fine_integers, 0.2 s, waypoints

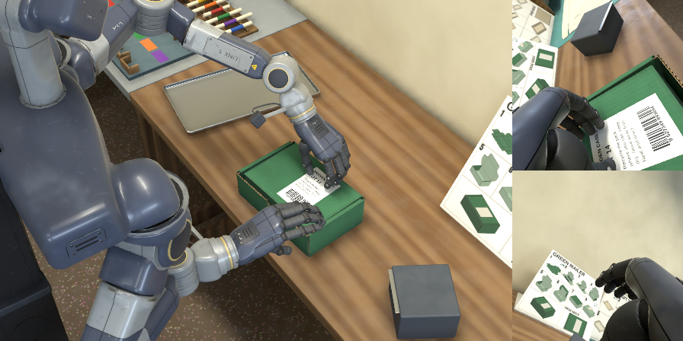R 362 -201 194, 81 -14 -57, 57 -10 82, 80, tips 15 -1 124, 21 94 126, 4 95 126, -13 95 122, -27 95 107. L 537 -29 92, 3 -1 -100, -21 98 -2, 38, tips 14 -20 124, 21 -73 125, 4 -73 125, -12 -74 121, -27 -75 109. Base. Camera -173 -942 1259, 37 61 -70, 84 -54 -3
36235,-20061,19408,17575,14755,7670,8010,1458,-65,12441,2099,9433,12570,378,9457,12571,-1294,9513,12166,-2723,9537,10655,53686,-2920,9195,-3346,30927,-272,3779,1437,-2039,12409,2075,-7304,12527,411,-7331,12529,-1230,-7405,12144,-2702,-7536,10945,0,0,0

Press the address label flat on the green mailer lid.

36221,-20053,19406,17592,14720,7706,8009,1466,-56,12444,2094,9454,12566,383,9478,12571,-1289,9534,12164,-2726,9553,10649,54108,-2938,8828,-3340,30825,-501,3699,1409,-1986,12406,2071,-7279,12520,414,-7375,12543,-1227,-7412,12140,-2711,-7427,10945,46,38,7
